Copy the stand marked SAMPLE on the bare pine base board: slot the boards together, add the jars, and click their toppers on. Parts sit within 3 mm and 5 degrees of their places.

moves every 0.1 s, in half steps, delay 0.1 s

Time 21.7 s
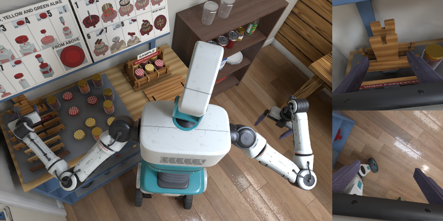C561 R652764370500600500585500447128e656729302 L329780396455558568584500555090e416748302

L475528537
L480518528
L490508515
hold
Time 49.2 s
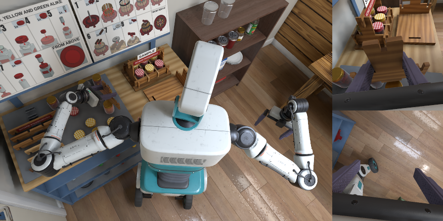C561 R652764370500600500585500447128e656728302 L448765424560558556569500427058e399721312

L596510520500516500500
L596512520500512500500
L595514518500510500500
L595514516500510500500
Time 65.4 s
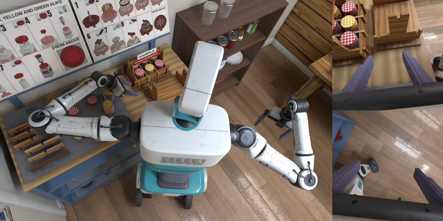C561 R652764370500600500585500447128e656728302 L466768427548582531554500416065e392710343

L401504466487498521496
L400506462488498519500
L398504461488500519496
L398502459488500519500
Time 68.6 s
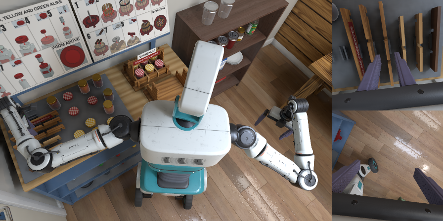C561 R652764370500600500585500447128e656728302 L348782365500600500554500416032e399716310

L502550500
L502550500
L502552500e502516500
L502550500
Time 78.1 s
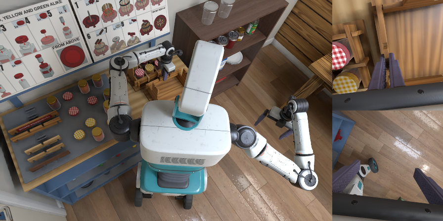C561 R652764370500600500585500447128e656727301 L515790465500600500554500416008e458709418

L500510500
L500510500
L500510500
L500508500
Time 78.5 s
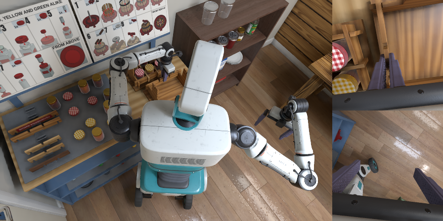C561 R652764370500600500585500447128e656727301 L515793465500600500554499416008e458711418

L500510500
L500510500
L498510502
L498508502
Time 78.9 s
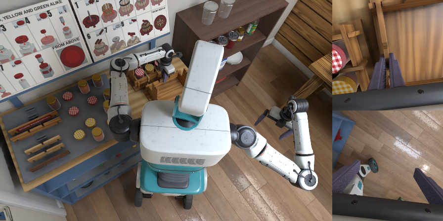C561 R652764370500600500585500447128e656727301 L515795466500600500554500416008e458712418

L498510500
L498510502
L498508502
hold
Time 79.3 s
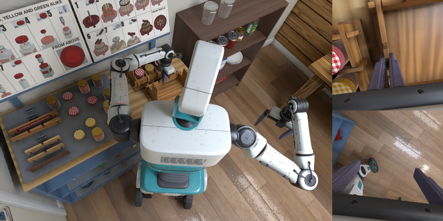C561 R652764370500600500585500447128e656727301 L515796465500600500554500416008e459713418

L500500500
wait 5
L500500502500500500524
hold
hold
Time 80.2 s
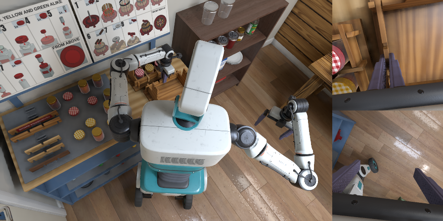C561 R652764370500600500585500447128e656727301 L515796465500600500554500416008e459713418

hold
hold
hold
L500480498
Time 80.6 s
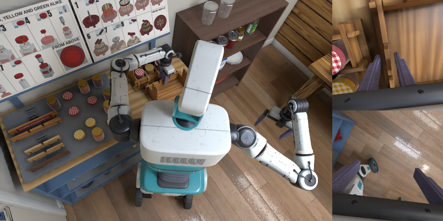C561 R652764370500600500585500447128e656727301 L515796466500600500554500416032e459713418

L500446500
L500422502
L502414502
L502434500
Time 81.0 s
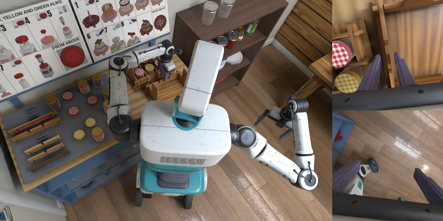C561 R652764370500600500585500447128e656727301 L515784466500600500554500416032e457706418

L500470500
hold
hold
hold
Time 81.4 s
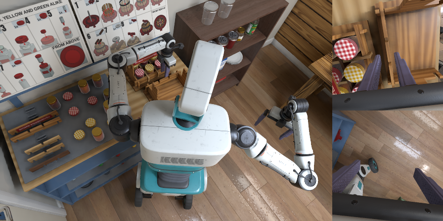C561 R652764370500600500585500447128e656727301 L515777466500600500554500416032e457704418

hold
hold
L502500500
hold
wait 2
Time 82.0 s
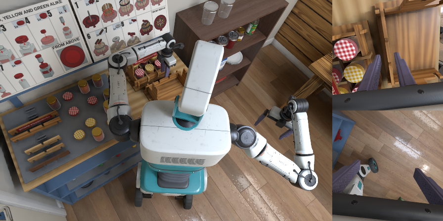C561 R652764370500600500585500447128e656727301 L515777466500600500554500416032e457704418

L481498490e476490495
L461494477
L438492464
L423492454500500500500
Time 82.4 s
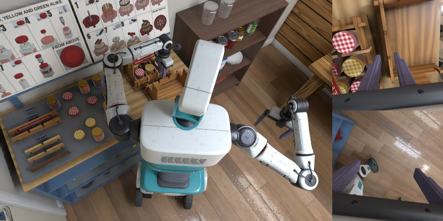C561 R652764370500600500585500447128e656727301 L508776461500600500554500416032e448702416

L416490449
L414488449e413488457
L414488449
L414490449
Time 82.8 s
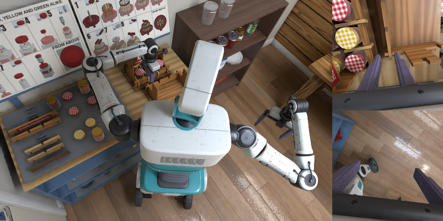C561 R652764370500600500585500447128e656727301 L489774450500600501553500415032e427701407

L413494451
L411498451
L412500449e432500429
L414500447
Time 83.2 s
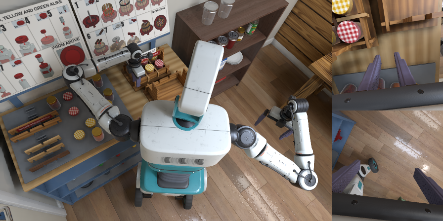C561 R652764370500600500585500447128e656728301 L470773440500600501553500415032e411701392

L414502447
L414504449
L413502451
L411498453500500502500
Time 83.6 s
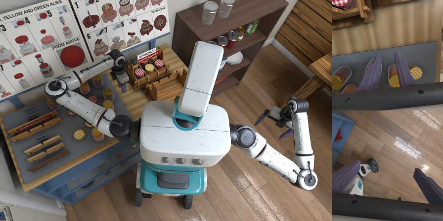C561 R652764370500600500585500447128e656728302 L451774429500600500553500415032e399704373

L411498453
L414502449
L414504449
L413502451
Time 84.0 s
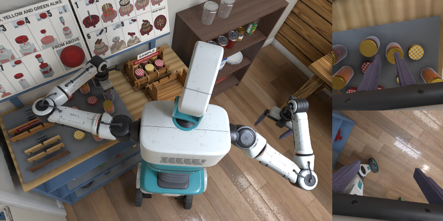C561 R652764370500600500585500447128e656728302 L431774418500600501553501415032e393707352

L413502453
L411504451
L411504451
L411502453
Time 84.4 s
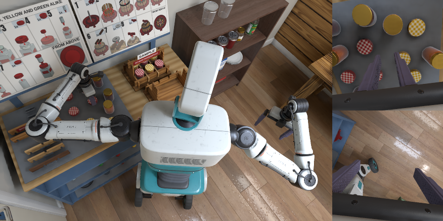C561 R652764370500600500585500447128e656728302 L412774407500600501553500415032e392710334

L411506451e512514437
L413510451
L415510453
L413512455
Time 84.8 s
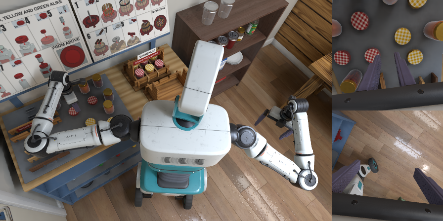C561 R652764370500600500585500447128e656727301 L392776397500600501553500415032e395712321

L411514457e510510471
L413518455
L415518457
L412516461
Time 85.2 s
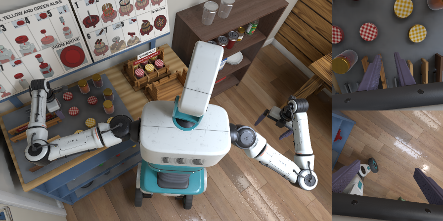C561 R652764370500600500585500447128e656728302 L373780387500600501553500415032e397713316

L410516461e500502500
L408520462
L409526467
L415530469
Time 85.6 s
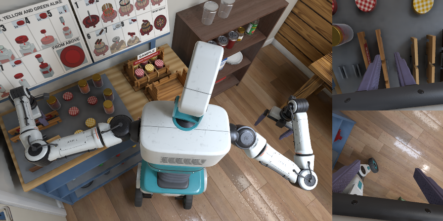C561 R652764370500600500585500447128e656728302 L353784379501600500553500415032e396713317

L430526477
L449518486
L472508495
hold
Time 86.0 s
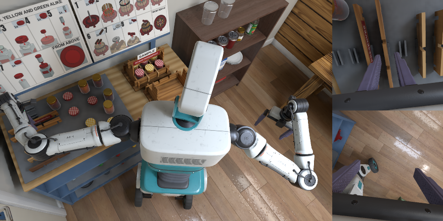C561 R652764370500600500585500447128e656728302 L342788375500600500553500415032e394712322

hold
hold
L500512504
L499528506
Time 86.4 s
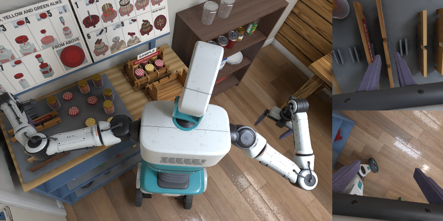C561 R652764370500600500585500447128e656728302 L342789376500600500553500415032e394712323

L499542506
L498550502
L498544500e499510510
L500532500
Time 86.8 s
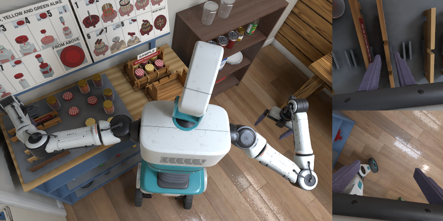C561 R652764370500600500585500447128e656728302 L341799376500600500553500415032e394714325

L500516502500500500500
hold
L500500500
L500500498500500500468
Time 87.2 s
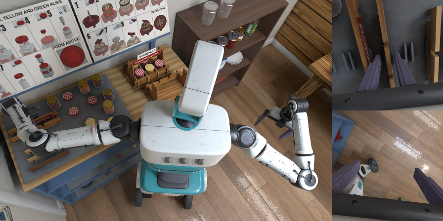C561 R652764370500600500585500447128e656727301 L341801376500600500553500415032e394714326

hold
hold
hold
hold
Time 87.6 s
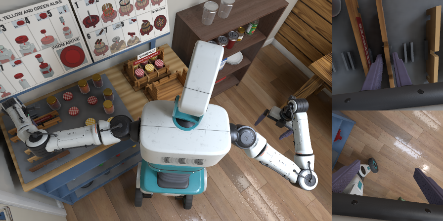C561 R652764370500600500585500447128e656727301 L341801376500600500553500415008e394714326

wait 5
L500500502
hold
hold
L498490504
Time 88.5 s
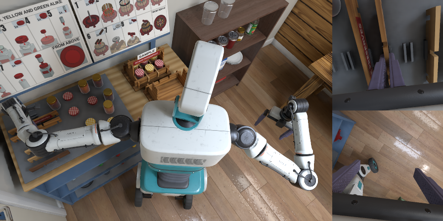C561 R652764370500600500585500447128e656727301 L341801376500600500553500416008e394714326

L498480504
L498476504
L500474502
L505468495
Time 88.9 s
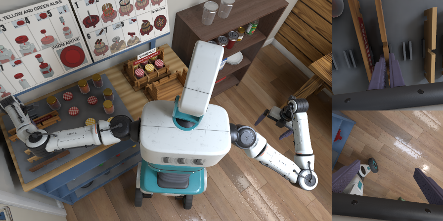C561 R652764370500600500585500447128e656727301 L341796377500600500553500415008e394713325

L514458484
L523438475
L535426474
L555434493e515502460
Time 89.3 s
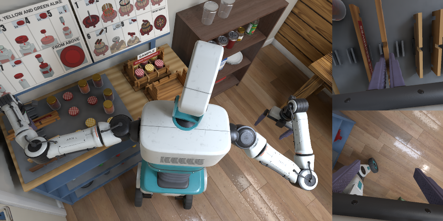C561 R652764370500600500585500447128e656727301 L346784372499600500553501415008e396712316

L574452517
L586466535
L590476539
L592478541e500504500
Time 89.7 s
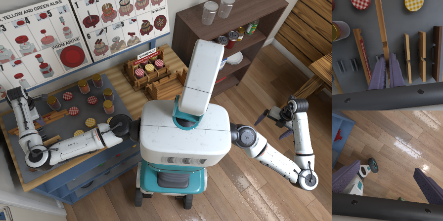C561 R652764370500600500585500447128e656727301 L363775378499600500553501415008e398712311

L593480544
L593484548
L590488551
L590490551e486498535
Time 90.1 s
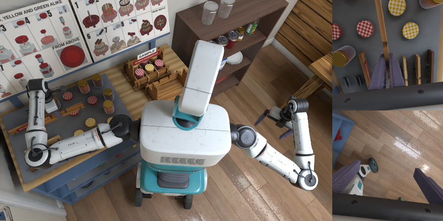C561 R652764370500600500585500447128e656727301 L383771388499600500554501416008e397712314

Re500500500 L586490551
L587490549e486498549
L587488549
L587488549
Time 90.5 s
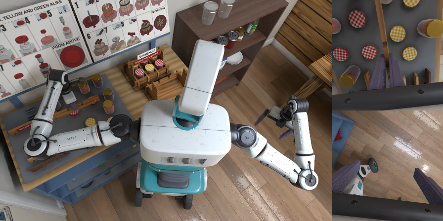C561 R652764370500600500585500447128e656727301 L402769398499600500554500416008e394711324

L589486549
L589484547
L585482545
L583482542
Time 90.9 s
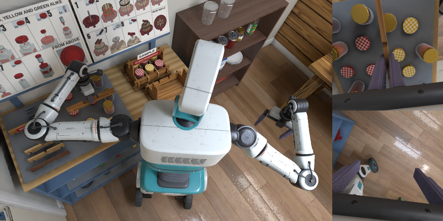C561 R652764370500600500585500447128e656727301 L422766408499600500553500416008e392707340

L583480542
L586480541
L587478543
L589478543
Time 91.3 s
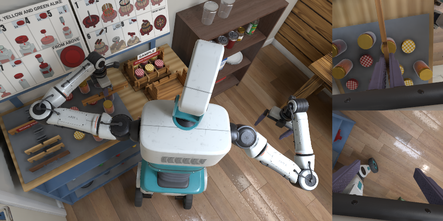C561 R652764370500600500585500447128e656727301 L441761418499600500554500416008e394704360

L591478543
L592484540e536476587
L592490536
L593494534
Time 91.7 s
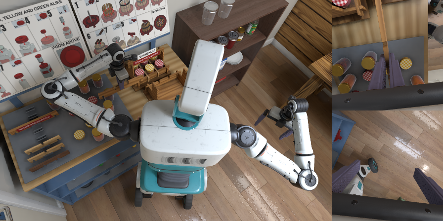C561 R652764370500600500585500447128e656727301 L461758426499600500554500416008e402699380

L595498530
L596498524e558484572
L596496520
L598498520
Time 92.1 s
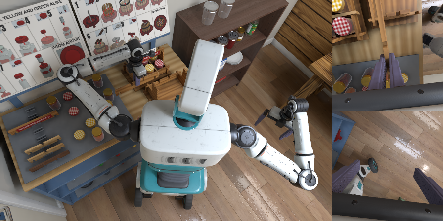C561 R652764370500600500585500447128e656727301 L482757432499600500554500416008e416696397

L600500520
L599502518e578488554
L599502514
L599498510
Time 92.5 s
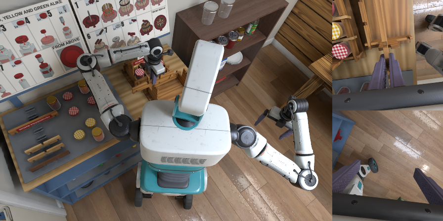C561 R652764370500600500585500447128e656727301 L504757435499600500554500416008e434694409

L598498504
L597504498
L594514493e580496522
L582534492
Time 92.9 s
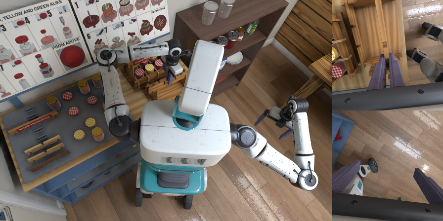C561 R652764370500600500585500447128e656727301 L525759435499600500553500415008e453693416

L567552494
L538576501
L514588504
L500580502
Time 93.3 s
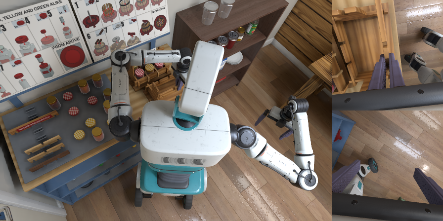C561 R652764370500600500585500447128e656727302 L535776435500600500553500416008e462701419

L498558500
L498530500
hold
hold
